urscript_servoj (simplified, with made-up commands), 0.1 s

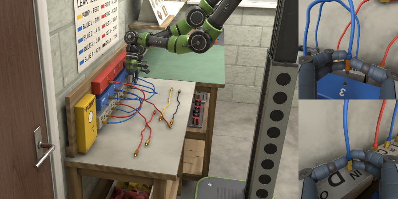R joints -13 36 31 -7 -60 -75, 643 -25 905, 9 58 -81, -10 82 57, 4, tips 0 -9 127, 12 11 131, -12 12 132. L joints -13 24 66 -24 -96 -78, 596 108 983, 0 -26 -97, 0 97 -26, 5, tips 0 11 126, 12 -10 130, -12 -11 130. Torso joints 836. Base. Camera 192 1701 1614, 18 -90 -40, -98 -20 2
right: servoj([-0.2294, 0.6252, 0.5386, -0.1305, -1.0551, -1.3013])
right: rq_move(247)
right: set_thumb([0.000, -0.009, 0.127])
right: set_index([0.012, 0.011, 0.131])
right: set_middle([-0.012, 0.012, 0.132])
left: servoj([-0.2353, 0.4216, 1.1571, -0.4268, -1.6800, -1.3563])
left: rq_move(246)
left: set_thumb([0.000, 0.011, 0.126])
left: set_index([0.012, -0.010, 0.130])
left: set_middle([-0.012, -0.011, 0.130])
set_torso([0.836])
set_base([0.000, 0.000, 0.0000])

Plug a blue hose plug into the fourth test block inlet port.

right: servoj([-0.2253, 0.6599, 0.4832, -0.1313, -1.0256, -1.2961])
right: rq_move(255)
right: set_thumb([0.000, 0.001, 0.121])
right: set_index([0.012, 0.000, 0.124])
right: set_middle([-0.012, 0.000, 0.124])
left: servoj([-0.2345, 0.4285, 1.1441, -0.4261, -1.6757, -1.3553])
left: rq_move(255)
left: set_thumb([0.000, 0.002, 0.121])
left: set_index([0.012, -0.001, 0.125])
left: set_middle([-0.012, -0.002, 0.123])
